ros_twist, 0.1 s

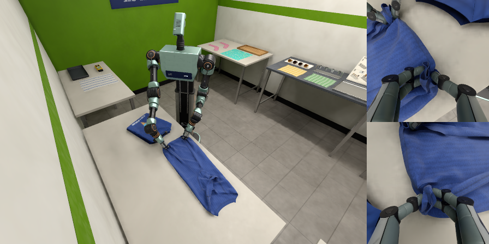R 561 0 821, -14 41 -90, 76 63 17, 11, tips 0 -14 143, 12 14 145, -12 14 144. L 421 115 820, 24 -40 -89, -96 -25 -14, 12, tips 0 15 143, 12 -15 145, -12 -14 144. Base. Camera 1403 358 1895, -72 -18 -67, -24 97 0

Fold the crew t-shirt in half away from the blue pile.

right_twist: {linear: {x: 0.013, y: 0.011, z: -0.004}, angular: {x: 0.00, y: 0.00, z: 0.00}}
right_gripper: {position: 0.000}
right_thumb: {thumb_x: 0.000, thumb_y: 0.000, thumb_z: 0.000}
right_index: {index_x: 0.000, index_y: 0.000, index_z: 0.000}
right_middle: {middle_x: 0.000, middle_y: -0.012, middle_z: -0.009}
left_twist: {linear: {x: 0.007, y: 0.003, z: -0.003}, angular: {x: 0.01, y: 0.03, z: 0.01}}
left_gripper: {position: 0.000}
left_thumb: {thumb_x: 0.000, thumb_y: -0.047, thumb_z: -0.037}
left_index: {index_x: 0.000, index_y: 0.041, index_z: -0.032}
left_middle: {middle_x: 0.000, middle_y: 0.049, middle_z: -0.026}
cmd_vel: {linear: {x: 0.000, y: 0.000}, angular: {z: 0.00}}
